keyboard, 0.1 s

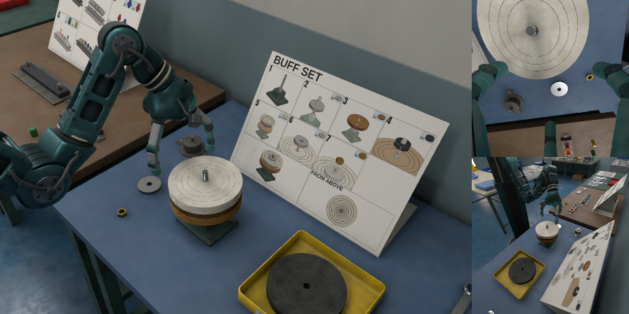R -114 552 668, 1 100 0, -99 1 -11, 121, tips 0 -70 153, 60 35 153, -59 34 153. Base. Camera 726, 1 65 76, 100 -2 0

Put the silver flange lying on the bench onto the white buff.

> a18 f3 w13 e2 x15 thumb 0 3 0 index -3 -1 0 middle 3 -2 0
